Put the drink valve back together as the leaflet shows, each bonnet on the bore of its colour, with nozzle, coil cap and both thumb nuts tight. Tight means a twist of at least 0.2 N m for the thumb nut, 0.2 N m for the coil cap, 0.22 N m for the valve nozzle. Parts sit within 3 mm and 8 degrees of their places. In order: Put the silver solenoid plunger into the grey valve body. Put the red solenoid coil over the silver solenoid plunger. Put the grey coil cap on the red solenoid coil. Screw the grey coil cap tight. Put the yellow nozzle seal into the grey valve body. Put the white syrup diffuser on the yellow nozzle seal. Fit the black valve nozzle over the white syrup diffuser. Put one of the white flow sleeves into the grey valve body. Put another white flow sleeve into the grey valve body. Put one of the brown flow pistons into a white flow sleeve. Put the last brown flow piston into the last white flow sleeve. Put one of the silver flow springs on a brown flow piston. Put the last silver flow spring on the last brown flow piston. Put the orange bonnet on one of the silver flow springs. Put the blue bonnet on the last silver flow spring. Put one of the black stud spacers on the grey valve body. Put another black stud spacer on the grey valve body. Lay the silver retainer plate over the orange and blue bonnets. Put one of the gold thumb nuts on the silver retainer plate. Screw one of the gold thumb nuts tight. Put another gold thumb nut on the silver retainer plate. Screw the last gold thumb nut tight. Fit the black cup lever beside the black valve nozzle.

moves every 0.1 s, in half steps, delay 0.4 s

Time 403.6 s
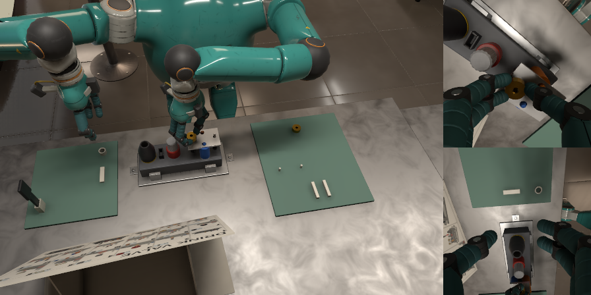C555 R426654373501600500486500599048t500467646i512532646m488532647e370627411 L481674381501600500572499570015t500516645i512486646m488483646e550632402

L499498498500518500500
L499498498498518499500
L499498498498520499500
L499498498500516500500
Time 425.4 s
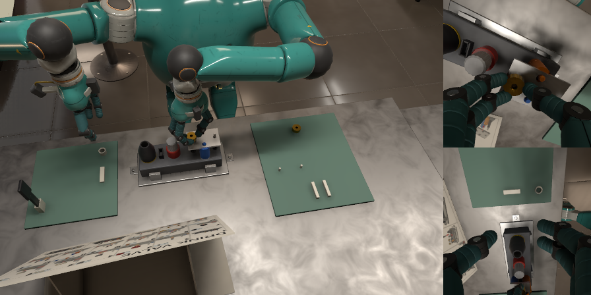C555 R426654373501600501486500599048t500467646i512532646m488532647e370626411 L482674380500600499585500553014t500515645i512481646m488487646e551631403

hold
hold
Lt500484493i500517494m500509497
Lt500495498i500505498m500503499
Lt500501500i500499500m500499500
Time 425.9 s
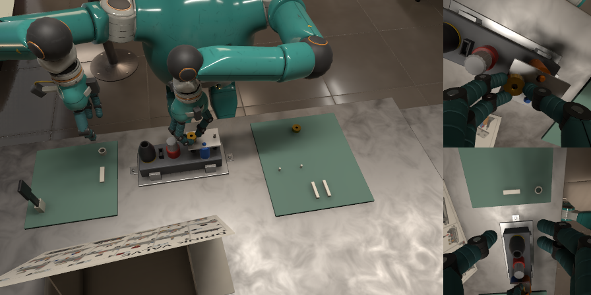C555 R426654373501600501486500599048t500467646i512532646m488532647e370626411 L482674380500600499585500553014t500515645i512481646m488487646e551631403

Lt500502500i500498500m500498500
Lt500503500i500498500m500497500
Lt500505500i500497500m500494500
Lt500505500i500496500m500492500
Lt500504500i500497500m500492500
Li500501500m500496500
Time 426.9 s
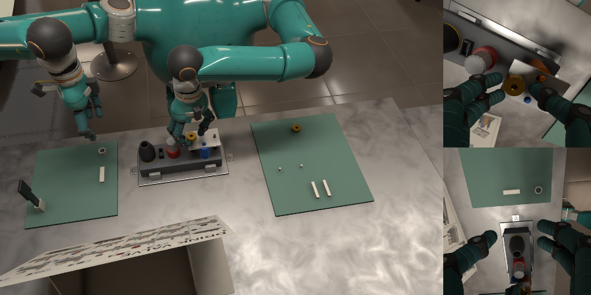C555 R426654373501600501486500599048t500467646i512532646m488532647e370626411 L482674380500600499585500553030t500523645i512475646m488477646e551631403

L502476501
L506470502500498500500
L517474505500486500500
L526482510500472500500
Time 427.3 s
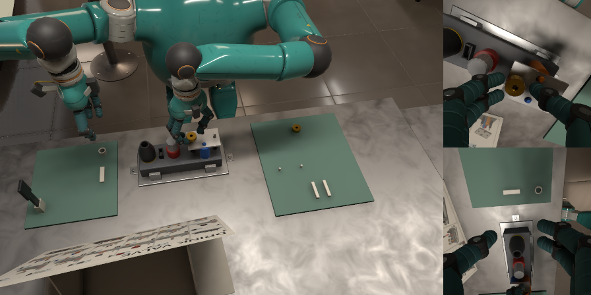C555 R426654373501600501486500599048t500467646i512532646m488532647e370626411 L481673381500600500586500551029t500523645i512478646m488477646e551631403

L530492511500466500500e534482510
L530498511500464500500e537472515
L530500511500464500500e535476515
L532502512500464500500
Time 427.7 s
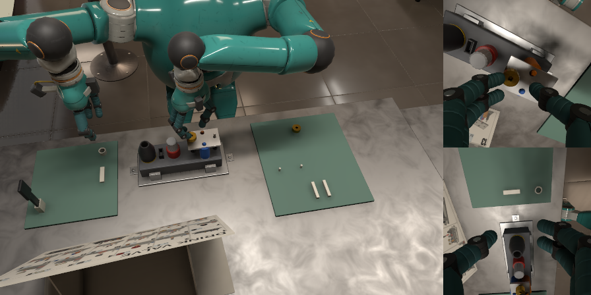C555 R426654373501600501486500599048t500467646i512532646m488532647e370626411 L485667382500600500580500559029t500523645i512478646m488477646e553628404

L530496511500464500500
L532502512500464500500
L530502511500464500500
L530500511500464500500
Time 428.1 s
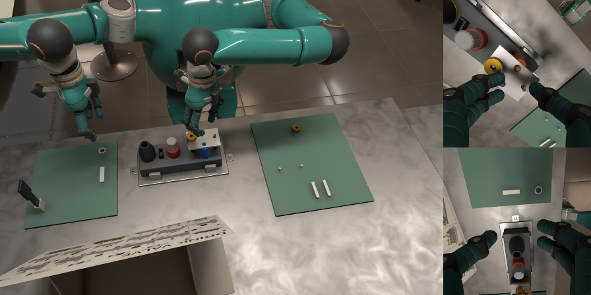C555 R426654373501600500486500599048t500467646i512532646m488532647e370627411 L491666384500600499562501579029t500523645i512478646m488477646e561623407

L532500512502464501500
L533502510502464501500
L531504509500464500500
L530506511501466498500
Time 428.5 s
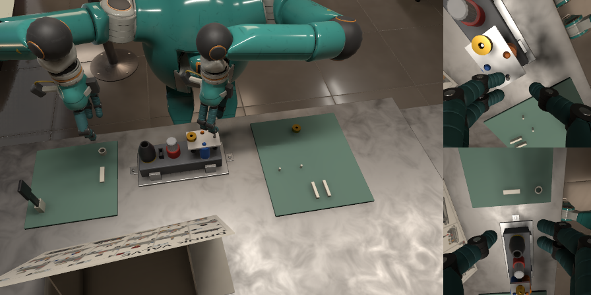C555 R426654373501600500486500599048t500467646i512532646m488532647e370627411 L497667387500600499541501591029t500523645i512478646m488477646e566623409

L530508511501466498500
L528508511500464500500e528492517
L528508511500464500500
L530508511500464500500
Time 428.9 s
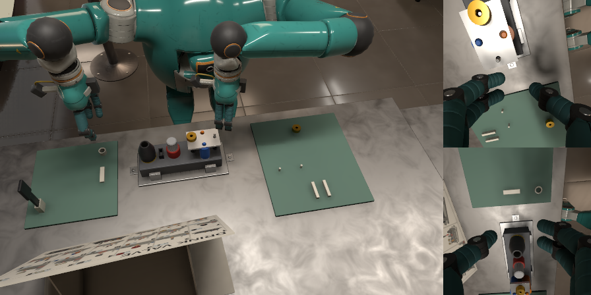C555 R426654373501600501486500599048t500467646i512532646m488532647e370627411 L505667389500600499512500599029t500523645i512478646m488477646e575622412

L530510511500464500500
L530508511500464500500
L530508511500464500500
L530508511500464500500
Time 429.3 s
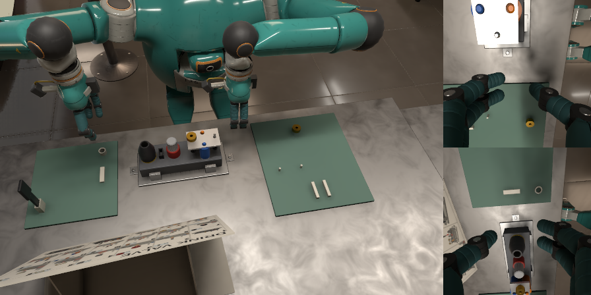C555 R426654373501600501486500599048t500467646i512532646m488532647e369626411 L511669392501600500484501599029t500523645i512478646m488477646e581621416

L530508511500464500500
L530508511500464500500
L530510511500466500500e526494525
L530510511500466500500
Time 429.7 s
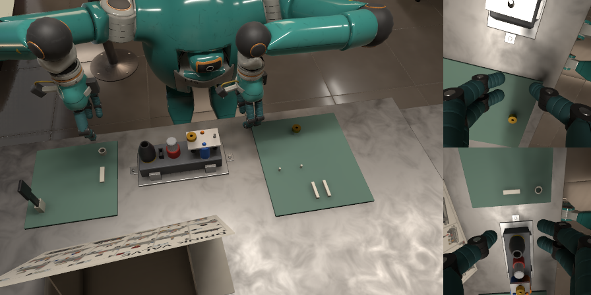C555 R426654373501600501486500599048t500467646i512532646m488532647e369626411 L518671394501600499458501591029t500523645i512478646m488477646e587621420

L530508511500464500500
L528508511500464500500
L530508511500464500500
L530508511500464500500
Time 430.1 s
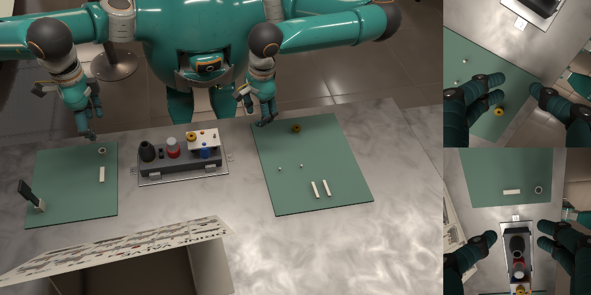C555 R426654373501600501486500599048t500467646i512532646m488532647e370627411 L524673396501600499436501577029t500523645i512478646m488477646e593621425

L530510511500464500500
L528510511500464500500
L528508511500464500500
L530508511500464500500
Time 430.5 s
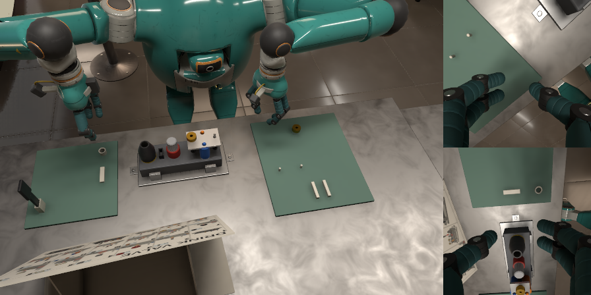C555 R426654373501600500486500599048t500467646i512532646m488532647e370627411 L530675398501600499419501559029t500523645i512478646m488477646e597621429

L530510511500464500500
L528510511500466500500
L528510511500466500500
L531508509500464500500
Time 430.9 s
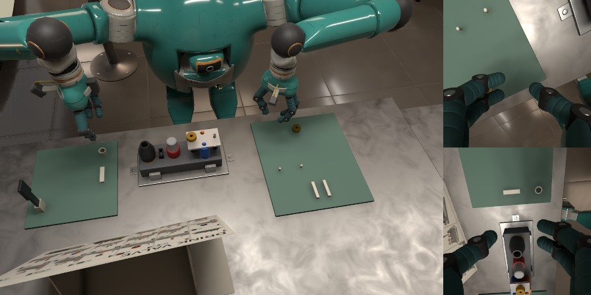C555 R426654373501600501486500599048t500467646i512532646m488532647e370627411 L537677401501600499405501531029t500523645i512478646m488477646e604622435

L530508511500464500500
L530508511500464500500
L530508511500464500500
L530510511500464500500
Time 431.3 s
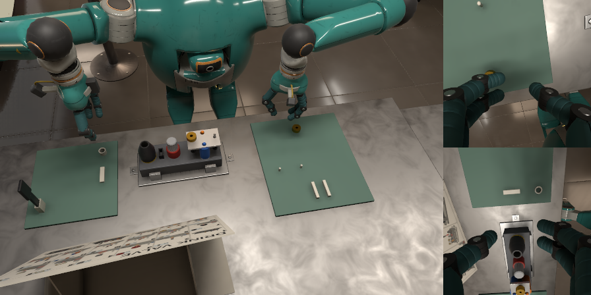C555 R426654373501600501486500599048t500467646i512532646m488532647e370627411 L543679403501600499400501509029t500523645i512478646m488477646e607623440

L530512511500464500500
L528516511500466500500
L522528509500476500500
L517540507500486500500
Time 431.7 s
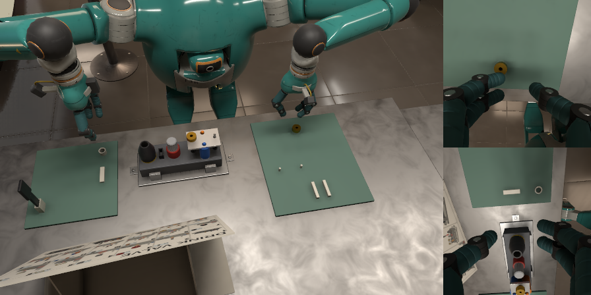C555 R426654373501600501486500599048t500467646i512532646m488532647e370627411 L550681406500600499402500478029t500523645i512478646m488477646e612624448

L510542503500492500500
L504536501
L500526500e499500498
L500516500
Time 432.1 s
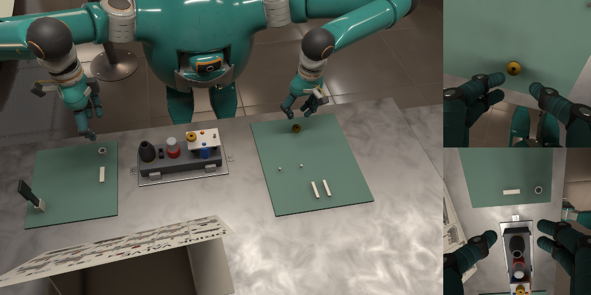C555 R426654373501600500486500599048t500467646i512532646m488532647e370627411 L555686408500600499408500461029t500523645i512478646m488477646e614625452

hold
L500502500
hold
hold
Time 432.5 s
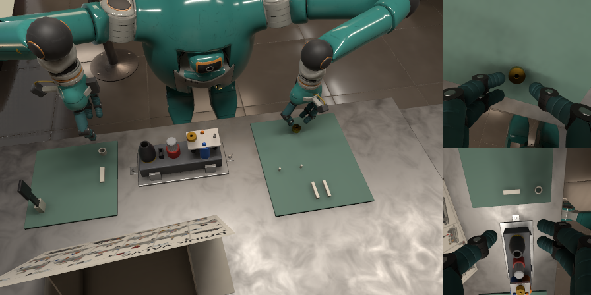C555 R426654373501600500486500599048t500467646i512532646m488532647e370627411 L556693408500600500409500458029t500523645i512478646m488477646e615627453

hold
L500502500
L501504498
L501508498
L498510499
L498510499
L500508500502500501500
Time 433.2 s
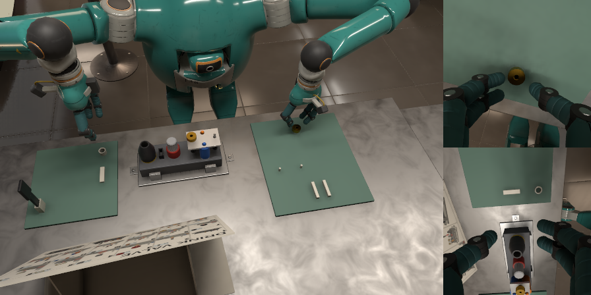C555 R426654373501600501486500599048t500467646i512532646m488532647e370626411 L556694408500600499409500459029t500523645i512478646m488477646e615627453

L501508498
L501510498
L500510500
L500510500
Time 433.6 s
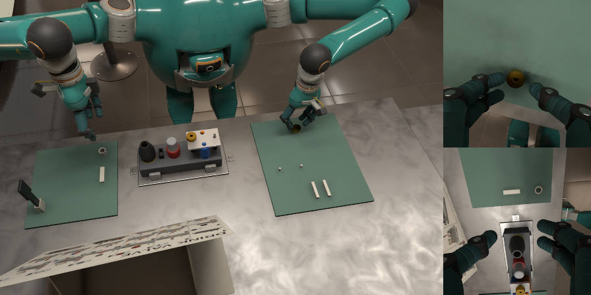C555 R426654373501600501486500599048t500467646i512532646m488532647e370626411 L556695408500600500409500459029t500523645i512478646m488477646e615628452

L501510498500498500500
L501510498
L500510500
L500510500
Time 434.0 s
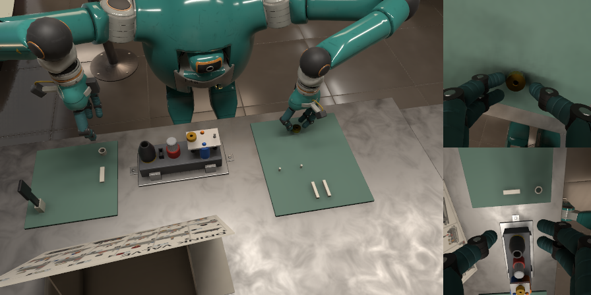C555 R426654373501600500486500599048t500467646i512532646m488532647e370626411 L556698407500600500409500459029t500523645i512478646m488477646e615629452

L501508498
L501504498
hold
hold
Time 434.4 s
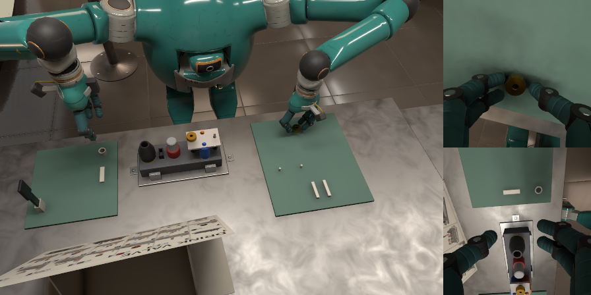C555 R426654373501600501486500599048t500467646i512532646m488532647e370626411 L556700407500600500409500458029t500523645i512478646m488477646e615630451

Lt500496500i500505500m500504500
hold
Lt500496500i500505500m500504500
Lt500496500i500505500m500504500
Lt500496500i500505500m500504500
Lt500501500i500499500m500504500
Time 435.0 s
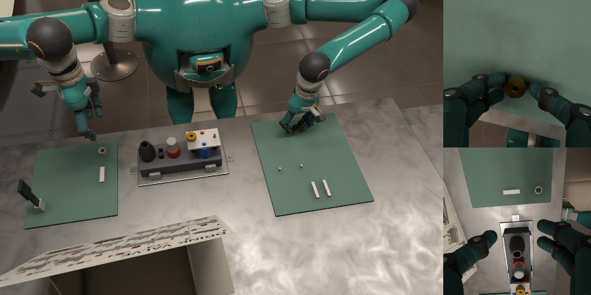C555 R426654373501600500486500599048t500467646i512532646m488532647e370626411 L556700407500600500409500458027t500522645i512479646m488478646e615630451

Lt500499499i500502499m500501500
Lt500495498i500505498m500502499
Lt500493498i500506498m500502499
Lt500494499i500504499
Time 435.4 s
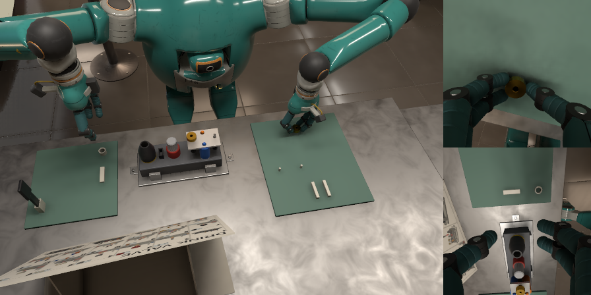C555 R426654373501600500486500599048t500467646i512532646m488532647e370626411 L556700407500600500409500458019t500518646i512483647m488482647e615630451

Lt500495499
hold
L500496500i500505499m500503499
L500488500
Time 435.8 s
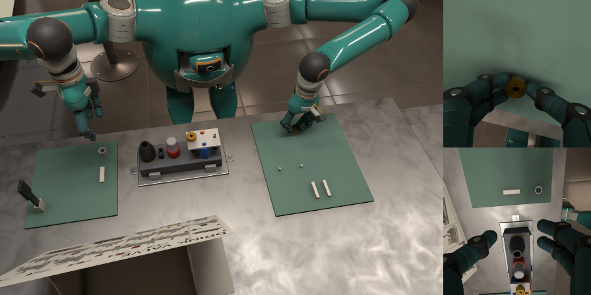C555 R426654373501600501486500599048t500467646i512532646m488532647e370626411 L556700407500600500409500458018t500518645i512483647m488483646e615630451

L500474500
L498464499500498500500
L492458498500494500500
L485458495500486500500
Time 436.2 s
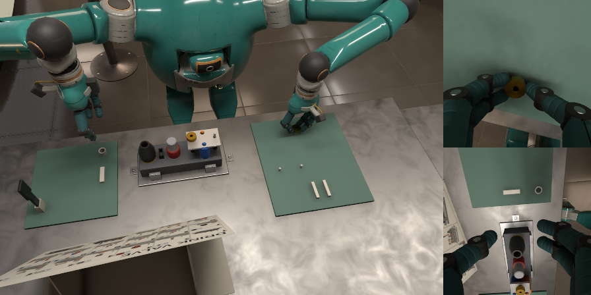C555 R426654373501600501486500599048t500467646i512532646m488532647e370626411 L556700407500600500409500458018t500518646i512483647m488483646e615630451

L479466492500474500500
L478476489500466500500
L476482491502464501500
L474484490500464500500e484486476
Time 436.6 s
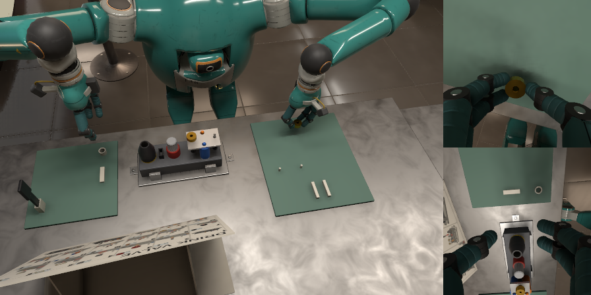C555 R426654373501600500486500599048t500467646i512532646m488532647e370626411 L555692407500600500411500455018t500518646i512483647m488483646e614627451

L474484488500464500500
L474484490500464500500
L474484490500464500500
L476482491500464500500
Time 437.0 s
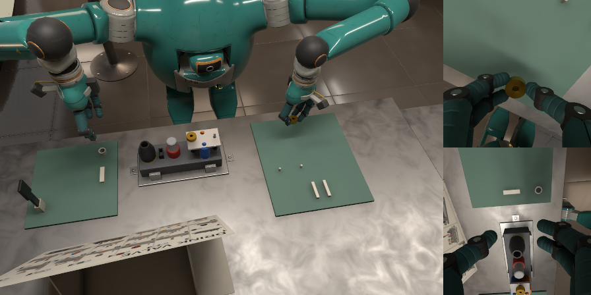C555 R426654373501600501486500599048t500467646i512532646m488532647e370626411 L550687405500600501425500434018t500518646i512483647m488483646e611625446

L476482491500464500500
L474484490500464500500
L474484488500464500500
L474484488500464500500
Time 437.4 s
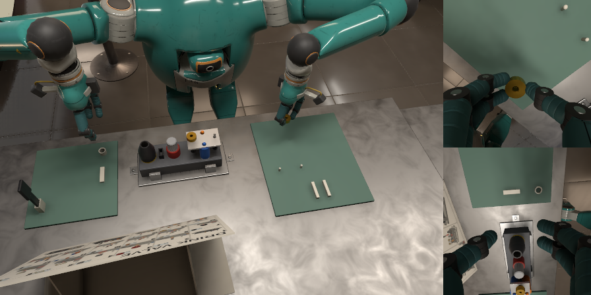C555 R426654373501600501486500599048t500467646i512532646m488532647e370626411 L545684403500600500443500418018t500518646i512483647m488483646e608623442

L476484491500464500500e480482484
L476484491500462500500e479480485
L474484490500464500500
L474484488500464500500
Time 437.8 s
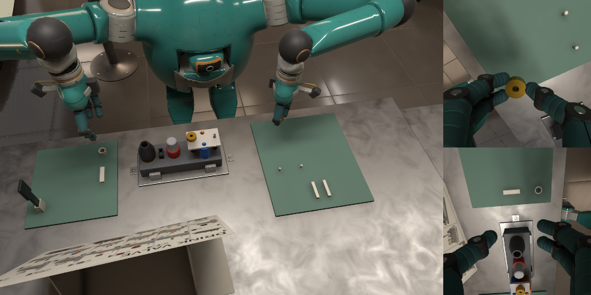C555 R426654373501600501486500599048t500467646i512532646m488532647e370626411 L538680400500600500470500404018t500518646i512483647m488483646e603621436

L474482488500464500500
L474484490500464500500
L476484491500464500500
L474484490500464500500
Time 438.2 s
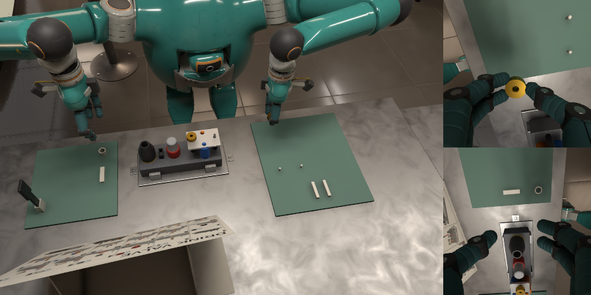C555 R426654373501600501486500599048t500467646i512532646m488532647e370626411 L533676398500600500498500400018t500518646i512483647m488483646e598617432

L474484490500464500500
L474484488499464502500
L474486488499464502500
L474486490500464500500e474480490
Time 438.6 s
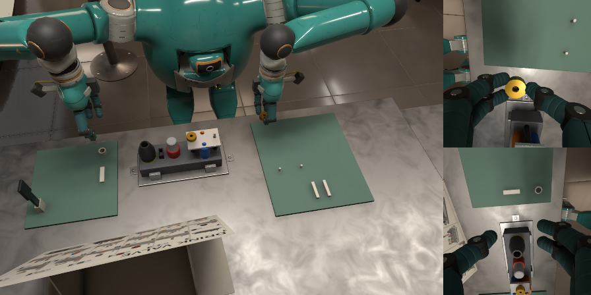C555 R426654373501600500486500599048t500467646i512532646m488532647e370626411 L528673396500600500522500402018t500518646i512483647m488483646e595615429

L472488489500464500500
L470490487500464500500
L470494487500464500500
L470496489500464500500
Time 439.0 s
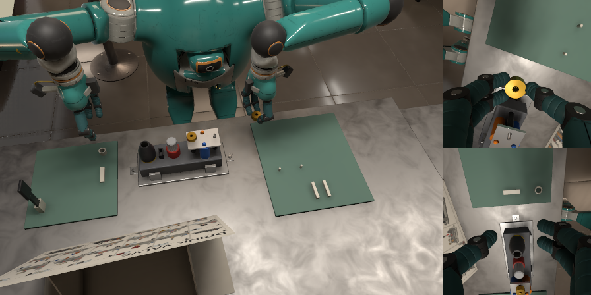C555 R426654373501600500486500599048t500467646i512532646m488532647e370626411 L522670393499600500548501412018t500518646i512483647m488483646e590612426

L470498489500464500500
L468500488500464500500
L468500488500462500500
L470500487500464500500
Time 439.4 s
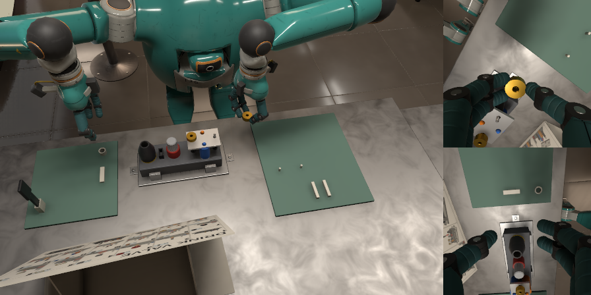C555 R426654373501600501486500599048t500467646i512532646m488532647e370626411 L515667390500600500572501431018t500518646i512483647m488483646e582609423

L470500487498464499500
L470498487498464499500
L470498489500464500500
L472500488499464502500e468488495
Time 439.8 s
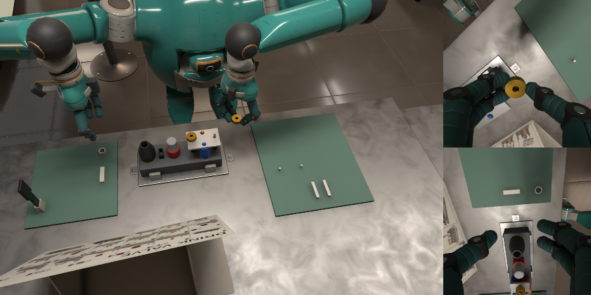C555 R426654373501600501486500599048t500467646i512532646m488532647e370626411 L509667388500600501587501451018t500518646i512483647m488483646e577607421

L472500488499464502500
L472502489500466500500
L476508491500474500500
L483512495500482500500
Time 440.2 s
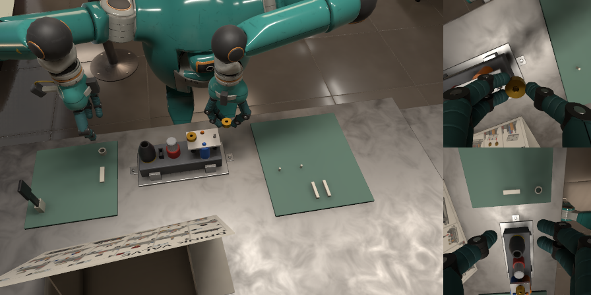C555 R426654373501600500486500599048t500467646i512532646m488532647e370626411 L502667385500600500598500479018t500518646i512483647m488483646e568605418

L492512498
L498512499
hold
hold
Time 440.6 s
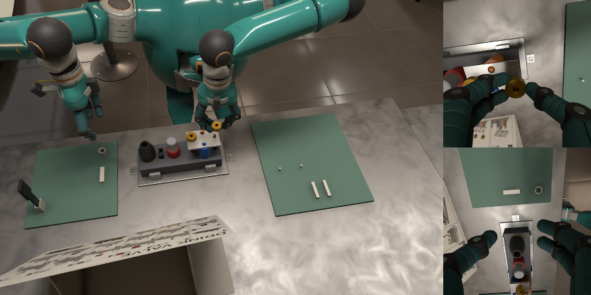C555 R426654373501600500486500599048t500467646i512532646m488532647e370626411 L497669383500600500600500502018t500518646i512483647m488483646e563604417

hold
hold
hold
hold
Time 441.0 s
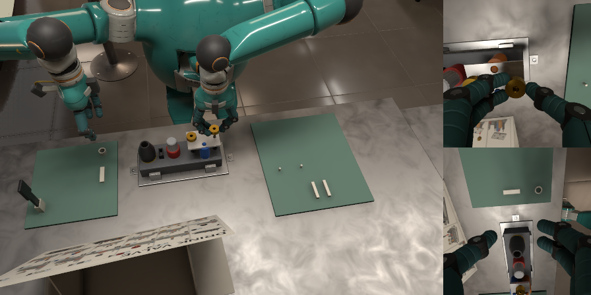C555 R426654373501600501486500599048t500467646i512532646m488532647e370626411 L496670383500600500600500504018t500518646i512483647m488483646e563604416

hold
L501502498
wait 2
L500502500
L500504500
L502504501
L502504501
hold
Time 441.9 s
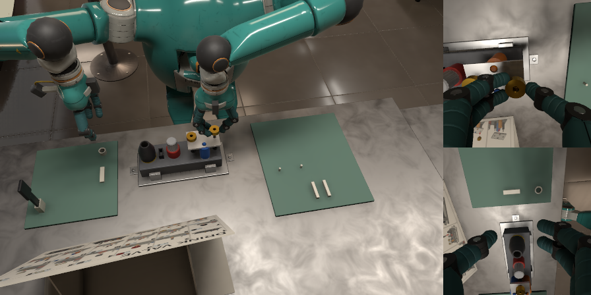C555 R426654373501600501486500599048t500467646i512532646m488532647e370626411 L496671383500600500600500504018t500518646i512483647m488483646e563605416

L500502500
L500502500
L500504500
L500504500
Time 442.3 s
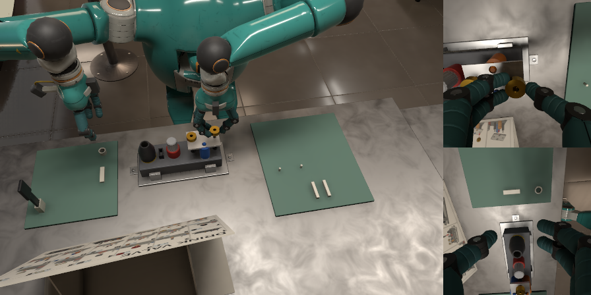C555 R426654373501600501486500599048t500467646i512532646m488532647e370626411 L496672383500600500600500504018t500518646i512483647m488483646e563605416

L500504500
hold
L500502500
L500504500
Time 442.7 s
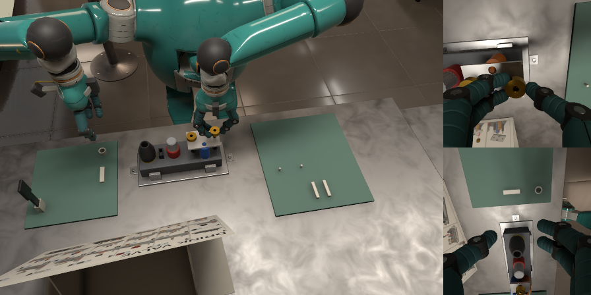C555 R426654373501600501486500599048t500467646i512532646m488532647e370626411 L496672383500600500600500504018t500518646i512483647m488483646e563605416

hold
L500502500
L500502500
L500504500
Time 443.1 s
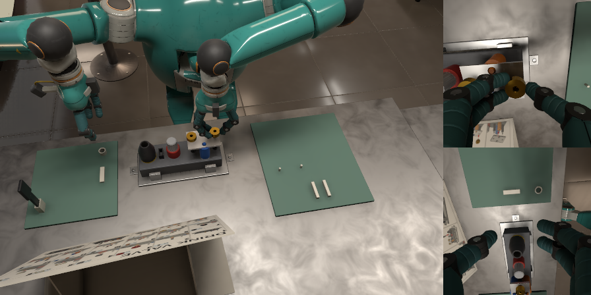C555 R426654373501600501486500599048t500467646i512532646m488532647e370626411 L496673383500600500600500504018t500518646i512483647m488483646e563606416

hold
L500500500i500505498
Lt500495498
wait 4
L500500500500506500500t500494498i500506498m500504499
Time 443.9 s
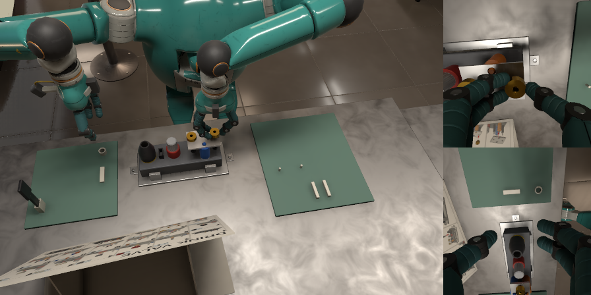C555 R426654373501600501486500599048t500467646i512532646m488532647e370626411 L496674383500600500600500504018t500518645i512483647m488483646e563606415

L500500500500514500500t500493498
L500500500500528500500
L500500500500542500500
L500502500500554500500
L500502500500560500500
L498502499500564500500t500494498
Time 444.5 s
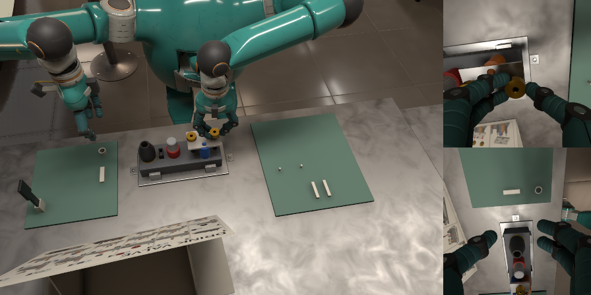C555 R426654373501600501486500599048t500467646i512532646m488532647e370626411 L496674383500600500600500496018t500518645i512483647m488483646e563606415

L498502499500564500500t500493497m500504498
L498502499500564500500t500492497i500507498m500505498
L498502499500564500500
L498500499500564500500
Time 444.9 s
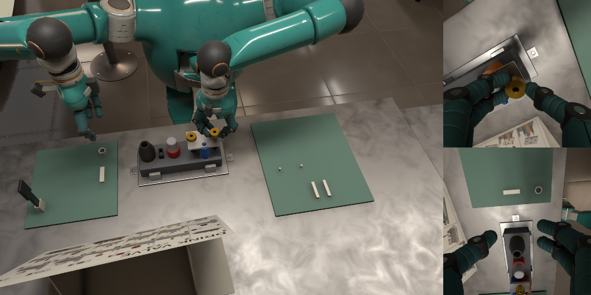C555 R426654373501600500486500599048t500467646i512532646m488532647e370626411 L496674382500600500587500451018t500518645i512483647m488483646e564610413

L498500499500564500500
L498502501500564500500
L498500501500564500500e499506498
L498500501500564500500
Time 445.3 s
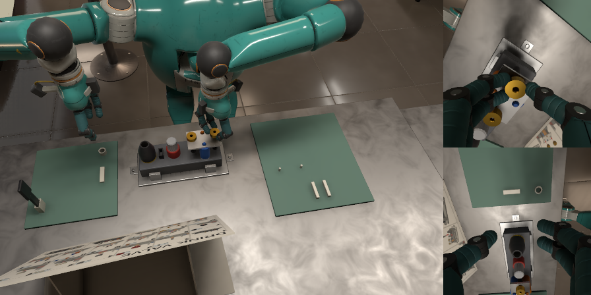C555 R426654373501600500486500599048t500467646i512532646m488532647e370626411 L496674382500600500554501416017t500518645i512483647m488484646e565613412

L498502501500564500500
L498502501500564500500
L498502501500564500500
L498500501500564500500
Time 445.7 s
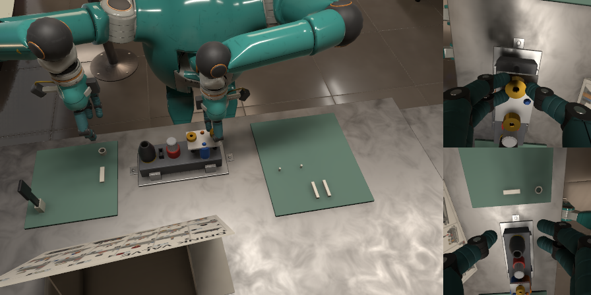C555 R426654373501600501486500599048t500467646i512532646m488532647e370627411 L496674382500600501515501401017t500518645i512484647m488484646e565615411

L499500502500564500500
L499500504500564500500
L499500504500564500500
L499502504500564500500e501506498
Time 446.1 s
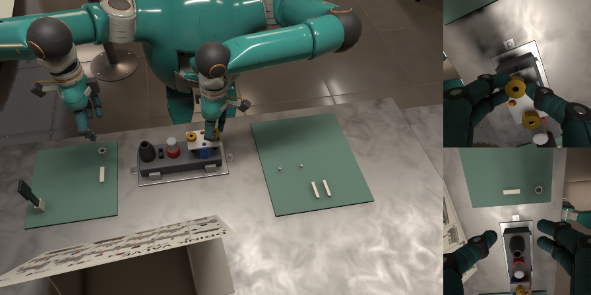C555 R426654373501600500486500599048t500467646i512532646m488532647e370627411 L495674382500600500462501407017t500518645i512484647m488484646e565619410

L499500504500562500500
L499500504500562500500
L499500504500564500500
L499500504500564500500
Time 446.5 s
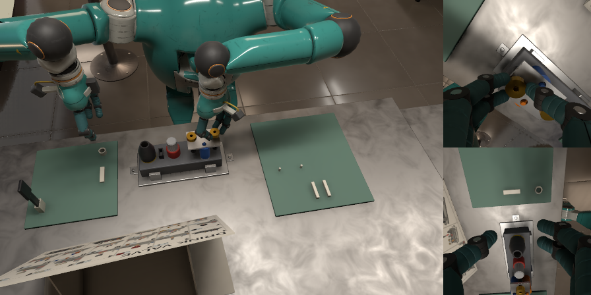C555 R426654373501600501486500599048t500467646i512532646m488532647e370627411 L495674382500600500424500435017t500518645i512484647m488484646e565621409

L499500504500564500500
L499500504500564500500
L501502504502564501500
L501500504502564501500
